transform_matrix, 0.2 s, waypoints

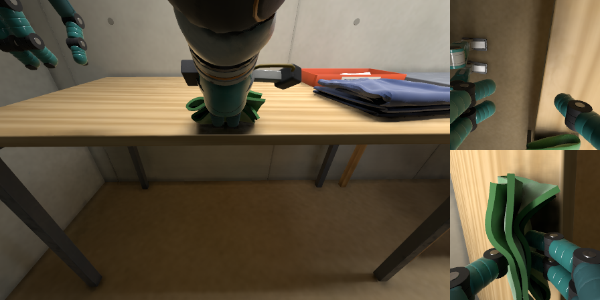R 488 0 57, 81 0 -59, -59 0 -81, 5, tips 0 -15 147, 12 8 147, -12 7 148. L 459 231 143, -5 -7 -100, 100 6 -6, 56, tips 0 37 145, 12 -36 147, -12 -36 147. Base. Head 0 32. Camera 188 0 154, 85 0 -53, 0 -100 0
right matrix: -0.003 -0.593 0.805 0.488 -1.000 0.001 -0.004 0.000 0.002 -0.805 -0.593 0.057; gripper: 0.005; thumb: 0.000 -0.015 0.147; index: 0.012 0.008 0.147; middle: -0.012 0.007 0.148
left matrix: -0.062 0.997 -0.053 0.459 0.996 0.058 -0.067 0.231 -0.063 -0.057 -0.996 0.143; gripper: 0.056; thumb: 0.000 0.037 0.145; index: 0.012 -0.036 0.147; middle: -0.012 -0.036 0.147
base: 0.000 0.000 0.000
head: 0.001 0.559

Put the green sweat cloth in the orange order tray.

right matrix: -0.003 -0.684 0.730 0.498 -1.000 0.000 -0.005 0.000 0.003 -0.730 -0.684 0.075; gripper: 0.000; thumb: 0.000 0.006 0.137; index: 0.012 -0.007 0.140; middle: -0.012 -0.008 0.140
left matrix: -0.062 0.997 -0.054 0.459 0.996 0.058 -0.066 0.231 -0.063 -0.057 -0.996 0.143; middle: -0.012 -0.036 0.146
